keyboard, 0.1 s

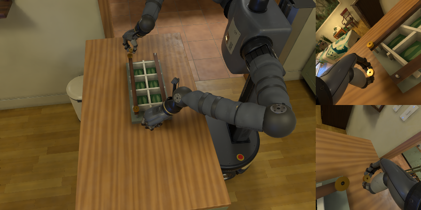R -142 880 1049, 0 100 0, -79 0 61, 18, tips 16 28 124, 24 61 125, 6 61 125, -10 43 56, -22 42 51. L -17 881 578, 1 100 0, 100 -1 3, 18, tips 16 -30 124, 24 -64 126, 6 -62 125, -10 -43 56, -22 -42 51. Base. Camera 930, 0 79 61, 100 0 0

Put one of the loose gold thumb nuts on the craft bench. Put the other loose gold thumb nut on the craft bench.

R> a1 f2 w1 e1 x15 thumb -1 -2 1 middle 0 1 1 L> a1 f2 e1 x15
